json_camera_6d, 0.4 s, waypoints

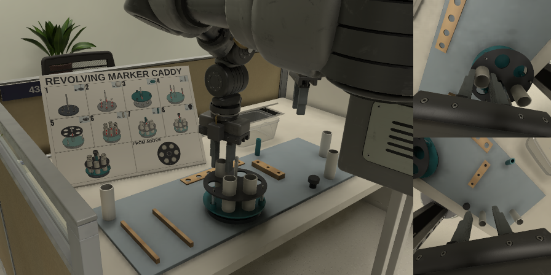R 243 -81 999, -2 92 39, 0 -39 92, 40. L 37 64 900, -3 92 40, 82 25 -51, 28. Base. Camera 1268, 3 -92 -39
{"right": {"position": [0.243, -0.081, 0.999], "rotation": [-1.000, -0.021, -0.009, 0.000, -0.389, 0.921], "gripper": 0.040}, "left": {"position": [0.037, 0.064, 0.900], "rotation": [0.572, -0.309, 0.760, 0.820, 0.250, -0.515], "gripper": 0.028}, "base": [0.000, 0.000, 0.000]}

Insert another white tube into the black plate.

{"right": {"position": [0.244, -0.080, 0.999], "rotation": [-1.000, -0.021, -0.009, 0.000, -0.389, 0.921], "gripper": 0.040}, "left": {"position": [0.037, 0.059, 0.899], "rotation": [0.571, -0.311, 0.760, 0.820, 0.245, -0.517], "gripper": 0.042}, "base": [0.000, 0.000, -0.001]}
